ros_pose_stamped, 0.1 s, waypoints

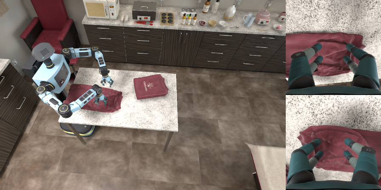R 488 -109 129, -1 -1 -100, -99 -14 1, 57, tips 18 -38 131, 19 35 131, -19 36 131, -19 -36 131. L 487 115 134, 1 0 -100, 100 -8 1, 58, tips 19 38 131, 19 -36 131, -19 -36 131, -19 36 131. Base. Camera 1016 -896 1540, -9 55 -83, 99 17 1
right_pose: {position: {x: 0.4880, y: -0.1088, z: 0.1287}, orientation: {x: 0.755, y: -0.656, z: 0.000, w: 0.005}}
right_gripper: {position: 0.0570}
right_thumb: {thumb_x: 0.0182, thumb_y: -0.0382, thumb_z: 0.1309}
right_index: {index_x: 0.0186, index_y: 0.0350, index_z: 0.1306}
right_middle: {middle_x: -0.0186, middle_y: 0.0358, middle_z: 0.1312}
right_ring: {ring_x: -0.0186, ring_y: -0.0358, ring_z: 0.1310}
left_pose: {position: {x: 0.4870, y: 0.1153, z: 0.1345}, orientation: {x: 0.736, y: 0.677, z: 0.001, w: 0.003}}
left_gripper: {position: 0.0583}
left_thumb: {thumb_x: 0.0187, thumb_y: 0.0385, thumb_z: 0.1311}
left_index: {index_x: 0.0186, index_y: -0.0360, index_z: 0.1311}
left_middle: {middle_x: -0.0186, middle_y: -0.0363, middle_z: 0.1309}
left_ring: {ring_x: -0.0186, ring_y: 0.0357, ring_z: 0.1310}
base: {forward: 0.0000, left: 0.0000, turn_left: 0.000}

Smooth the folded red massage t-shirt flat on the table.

right_pose: {position: {x: 0.4765, y: -0.1007, z: 0.1187}, orientation: {x: 0.808, y: -0.589, z: 0.002, w: 0.009}}
right_gripper: {position: 0.0606}
right_thumb: {thumb_x: 0.0182, thumb_y: -0.0392, thumb_z: 0.1313}
right_index: {index_x: 0.0186, index_y: 0.0389, index_z: 0.1318}
right_middle: {middle_x: -0.0186, middle_y: 0.0387, middle_z: 0.1312}
right_ring: {ring_x: -0.0186, ring_y: -0.0382, ring_z: 0.1311}
left_pose: {position: {x: 0.4828, y: 0.1166, z: 0.1345}, orientation: {x: 0.766, y: 0.643, z: -0.004, w: 0.004}}
left_gripper: {position: 0.0640}
left_thumb: {thumb_x: 0.0187, thumb_y: 0.0402, thumb_z: 0.1309}
left_index: {index_x: 0.0186, index_y: -0.0405, index_z: 0.1314}
left_middle: {middle_x: -0.0186, middle_y: -0.0399, middle_z: 0.1312}
left_ring: {ring_x: -0.0186, ring_y: 0.0400, ring_z: 0.1313}
base: {forward: 0.0007, left: 0.0000, turn_left: 0.000}
